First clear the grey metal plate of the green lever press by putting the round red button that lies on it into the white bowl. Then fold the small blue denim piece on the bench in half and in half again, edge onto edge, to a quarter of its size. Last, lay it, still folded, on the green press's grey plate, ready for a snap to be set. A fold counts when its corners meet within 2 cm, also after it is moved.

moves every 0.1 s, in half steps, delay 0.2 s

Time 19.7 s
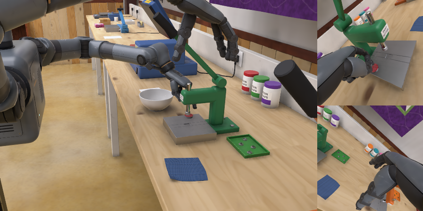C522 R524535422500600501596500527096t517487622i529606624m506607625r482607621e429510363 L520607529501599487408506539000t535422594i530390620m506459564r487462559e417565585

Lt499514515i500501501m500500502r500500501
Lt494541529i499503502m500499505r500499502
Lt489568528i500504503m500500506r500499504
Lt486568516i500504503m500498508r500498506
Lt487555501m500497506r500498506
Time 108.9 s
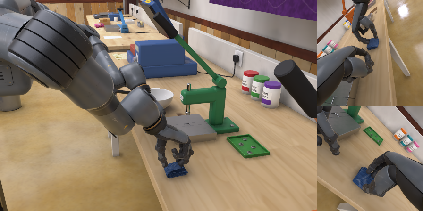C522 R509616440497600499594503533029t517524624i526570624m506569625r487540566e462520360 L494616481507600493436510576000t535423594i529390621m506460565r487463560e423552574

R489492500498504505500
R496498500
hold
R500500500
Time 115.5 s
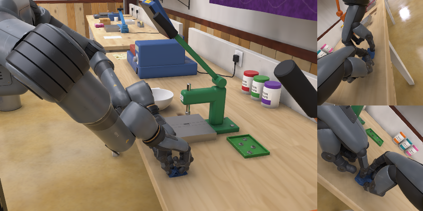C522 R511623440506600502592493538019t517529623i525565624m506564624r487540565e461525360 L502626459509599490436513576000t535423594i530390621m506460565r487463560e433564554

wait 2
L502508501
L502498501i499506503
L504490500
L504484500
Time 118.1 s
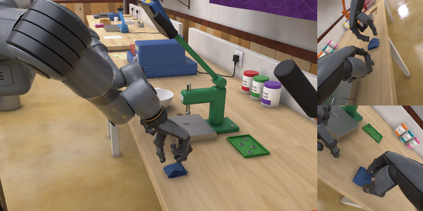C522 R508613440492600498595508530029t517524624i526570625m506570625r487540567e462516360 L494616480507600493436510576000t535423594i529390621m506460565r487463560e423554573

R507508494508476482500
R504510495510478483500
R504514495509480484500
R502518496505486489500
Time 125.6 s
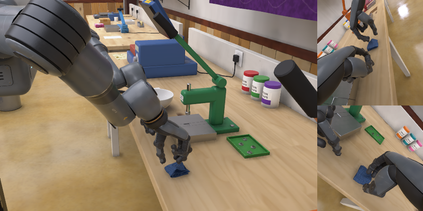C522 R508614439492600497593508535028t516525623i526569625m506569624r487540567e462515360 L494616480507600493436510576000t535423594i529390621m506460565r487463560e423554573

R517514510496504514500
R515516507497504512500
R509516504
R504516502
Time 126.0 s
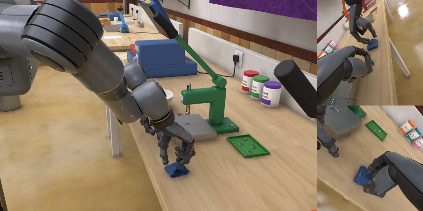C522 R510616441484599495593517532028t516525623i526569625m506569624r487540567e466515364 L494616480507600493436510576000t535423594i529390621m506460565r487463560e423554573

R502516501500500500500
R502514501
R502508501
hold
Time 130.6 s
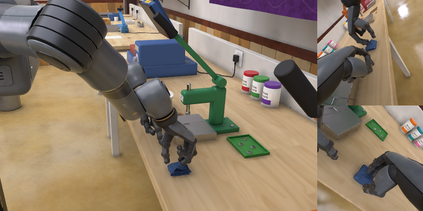C522 R511615441483598494593518532029t516524623i526570625m506570625r487540567e467515365 L494616480507600493436510576000t535423594i529390621m506460565r487463560e423554573

R470492489501498492500
R472500490501498492500
R477504492503500493500
R485506495
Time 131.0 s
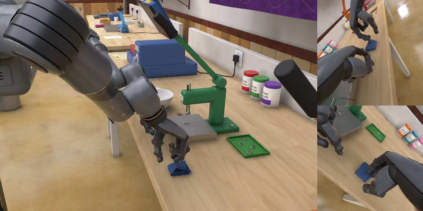C522 R505612439489599496593512534028t516524623i526569624m506569624r487540567e461514360 L494616480507600493436510576000t535423594i529390621m506460565r487463560e423554573

R495504498501500498500
R499500502
L500500500
hold
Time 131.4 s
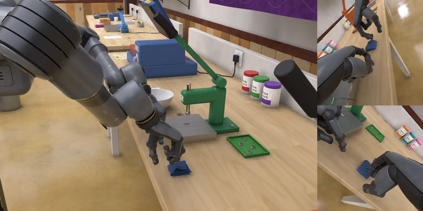C522 R503613438492600497594508534028t516524623i526569624m506569624r487540567e459515358 L494616480507600493436510576000t535423594i529390621m506460565r487463560e423554573

hold
R501508503501508498500
R501514507502518496500
R501518507502520496500
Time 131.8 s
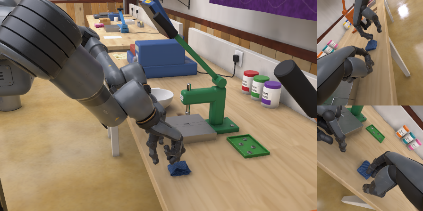C522 R503613438492600497594508534028t516524623i526569624m506569624r487540567e459515358 L494616480507600493436510576000t535423594i529390621m506460565r487463560e423554573

R499518506500518496500e518516514
R498516504499512497500
R498514504
R500514500500502500500
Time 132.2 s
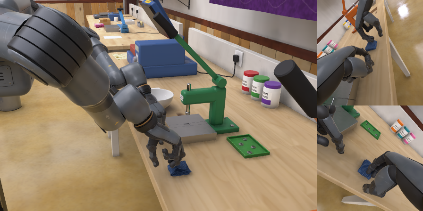C522 R503617440495600499598506521028t516524623i526569624m506569624r487540567e462519360 L494616480507600493436510576000t535423594i529390621m506460565r487463560e423554573

R498514499
R500512500
R500510500
R500506500
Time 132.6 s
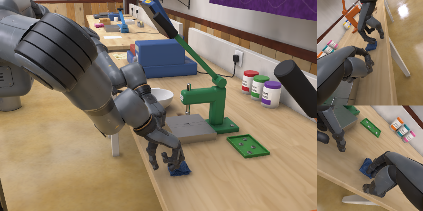C522 R503620440495600499598506519028t516524623i526569624m506569624r487540567e463521361 L494616480507600493436510576000t535423594i529390621m506460565r487463560e423554573

hold
hold
R498502499
R500508500
R500516500
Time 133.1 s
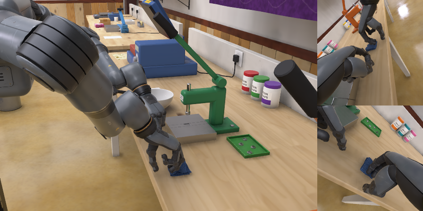C522 R503621440495600499598505519028t516524623i526569624m506569624r487540567e464522362 L494616480507600493436510576000t535423594i529390621m506460565r487463560e423554573

R499518502
R498520499
Ri500502501
Rm500502501
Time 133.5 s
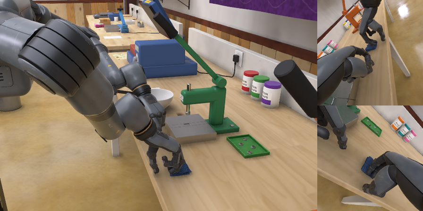C522 R504623440496600499598504519027t516524623i525567624m506568624r487540567e464523362 L494616480507600493436510576000t535423594i529390621m506460565r487463560e423554573

R496516498i500503501
Ri500504501m500503501
R496514498
Ri500505502m500503502
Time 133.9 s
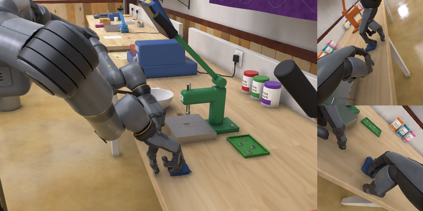C522 R503623440497600499598504519026t516525623i525567624m506568624r487540567e464524362 L494616480507600493436510576000t535423594i529390621m506460565r487463560e423554573

Rm500503502
Rm500503502
R496514498i500505501
Ri500506501m500503501
R498514499m500503501
hold
Rm500503501
hold
Ri501506501
hold
hold
R498512499
Rm500503500
R500514500
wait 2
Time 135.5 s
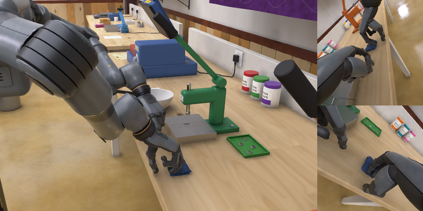C522 R503623440496600499598504519028t516525623i526569624m506570624r487540567e464524362 L494616480507600493436510576000t535423594i529390621m506460565r487463560e423554573

R500500500499500502500
R500498500
R502492501m500501501
R500484500501500503500m500498500
R498480499i500499500
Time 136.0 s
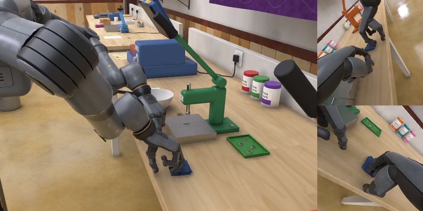C522 R503622440496600499598504519031t516525623i526573625m506572625r487540567e464523362 L494616480507600493436510576000t535423594i529390621m506460565r487463560e423554573

R497480501i500496499
R501478503499500502500i500495499
R505476504498500504500
R506474507498500504500m500499500
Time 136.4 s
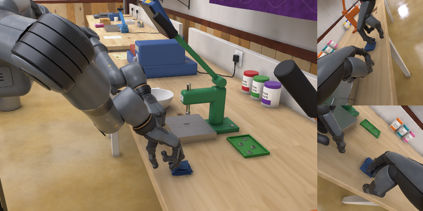C522 R503618440495600499598505519030t516524623i526571625m506570625r487540567e463521361 L494616480507600493436510576000t535423594i529390621m506460565r487463560e423554573

R506476507498500504500
R505486504498500504500
R501496503
hold
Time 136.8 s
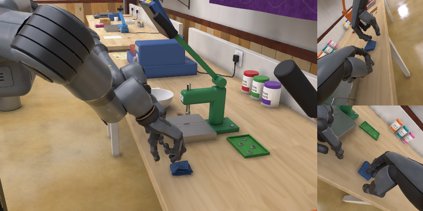C522 R504613441492600498598508519028t516524623i526569625m506569625r487540567e463518361 L494616480507600493436510576000t535423594i529390621m506460565r487463560e423554573

hold
R511500500501500498500t500497500i500503500m500503500
R523498502502502496500t500491500i501509500m500509500
R535498505501504494500t500486500i501514500m500514500
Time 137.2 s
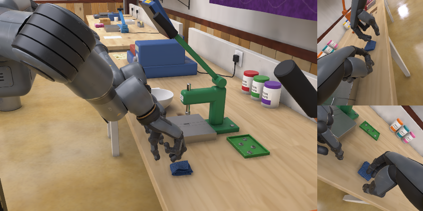C522 R504613442492600498598509519028t516524623i526569625m506569625r487540567e463518361 L494616480507600493436510576000t535423594i529390621m506460565r487463560e423554573

R540498505501504494500t500486500i501514500m500514500e514500513
R538504504501502494500
R531510503501502494500
R519518502i500501500
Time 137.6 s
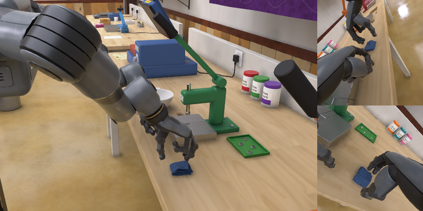C522 R512612442495600499598505517057t516510623i527584625m506584625r487540567e465518363 L494616480507600493436510576000t535423594i529390621m506460565r487463560e423554573

R508522501
R502524501
R500524500
R498522499
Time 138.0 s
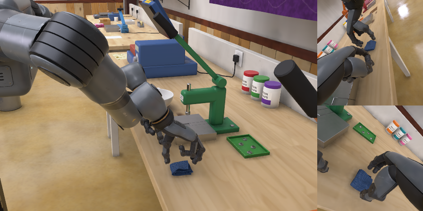C522 R516617443497600499599503516062t516508623i527586625m506586625r487540567e467521365 L494616480507600493436510576000t535423594i529390621m506460565r487463560e423554573

R500520500
R500512500
hold
hold
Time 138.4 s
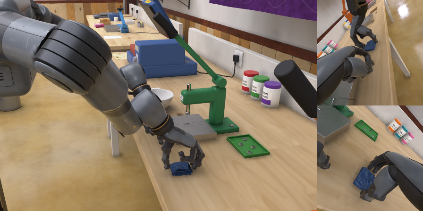C522 R516621443497600499599503516062t516507623i527586625m506586625r487540567e468524366 L494616480507600493436510576000t535423594i529390621m506460565r487463560e423554573

hold
R500502500
R500506500
R500508500
R500508500
R499508502
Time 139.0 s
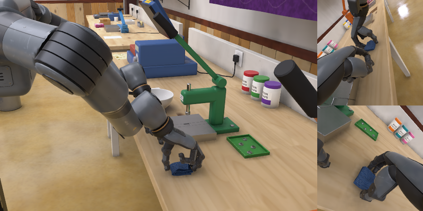C522 R516622443498600499599503516062t516507623i527586625m506586625r487540567e468525366 L494616480507600493436510576000t535423594i529390621m506460565r487463560e423554573

R499506502
R500506500
R498500499
hold
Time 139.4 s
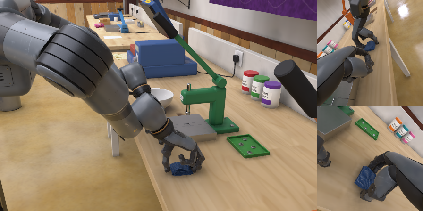C522 R516623443498600499599502516062t516507623i527586625m506586625r487540567e468526367 L494616480507600493436510576000t535423594i529390621m506460565r487463560e423554573

hold
hold
R500500500
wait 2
R500498500t501501500m500499500
Rt501506500i500498500m500498499
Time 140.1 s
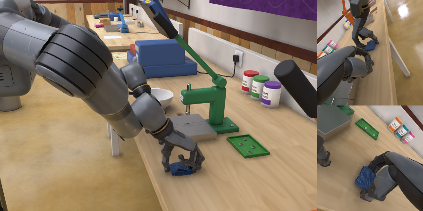C522 R516623443498600499599502516062t516507623i527586625m506586625r487540567e468526366 L494616480507600493436510576000t535423594i529390621m506460565r487463560e423554573

Rt501510500i500495500m500495499r500500497
R500498500t501515499i499493500m500493499
Rt500499500i500499500m500500501r500500501
Rt500502500i500497500m500498500r500500502
R500500500t500505500i500496500m500496500r500501498
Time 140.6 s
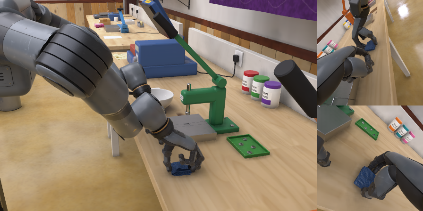C522 R516623443498600499599503516049t517516623i527582625m506581624r487540564e468525366 L494616480507600493436510576000t535423594i529390621m506460565r487463560e423554573

Rt500506500i500496500m500496500r500500497
Rt500503500r500500497
Ri500498500m500498500r500500497
Rr500501498
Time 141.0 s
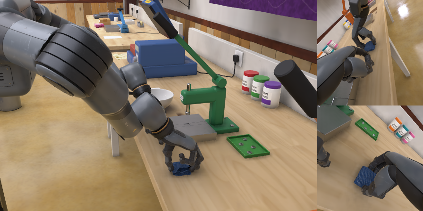C522 R516623443498600499599502516041t517521623i526578625m506578624r487541564e468525366 L494616480507600493436510576000t535423594i529390621m506460565r487463560e423554573

Rr500501500
R503500499499500506500t500499500i500500499m500499500r500500502
R504498500500500511500t499496500i500502500m500501500r500499504
R508496501498500514500t499494500i500503500m500503500r500499504
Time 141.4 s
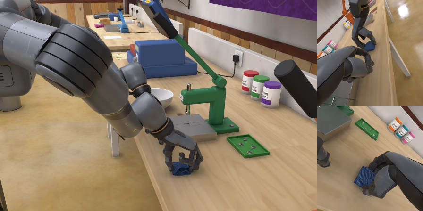C522 R516623443497600499599503516040t517520623i526576625m506577624r487541562e468525366 L494616480507600493436510576000t535423594i529390621m506460565r487463560e423554573

R508496501497500516500r500499503
R504496500497500512500t500497500r500500502
R500498500499500506500
hold
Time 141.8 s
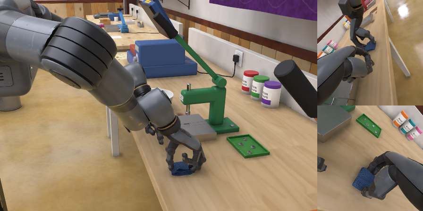C522 R517622443486599498598514516048t516515623i526579625m506579624r487540566e470523368 L494616480507600493436510576000t535423594i529390621m506460565r487463560e423554573

hold
hold
R497500501499500497500t500498500i500502500m500502500
R494500499501500494500t500493500i501507500m500507500
